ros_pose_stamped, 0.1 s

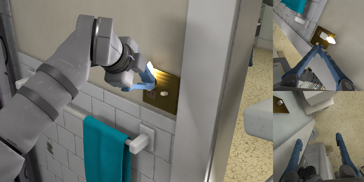R 413 -377 1306, 0 0 -100, 0 -100 0, 124. L 437 -16 1364, 18 -73 -66, 42 -55 72, 0. Camera -64 472 1733, 65 -58 -49, -66 -75 3
right_pose: {position: {x: 0.4128, y: -0.3774, z: 1.3062}, orientation: {x: -1.000, y: 0.000, z: 0.000, w: 0.000}}
right_gripper: {position: 0.1240}
left_pose: {position: {x: 0.4375, y: -0.0161, z: 1.3641}, orientation: {x: 0.880, y: 0.235, z: -0.006, w: 0.413}}
left_gripper: {position: 0.0000}

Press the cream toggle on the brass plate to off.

right_pose: {position: {x: 0.4128, y: -0.3775, z: 1.3062}, orientation: {x: -1.000, y: 0.000, z: 0.000, w: 0.000}}
left_pose: {position: {x: 0.4347, y: -0.0311, z: 1.3577}, orientation: {x: 0.866, y: 0.152, z: 0.015, w: 0.475}}
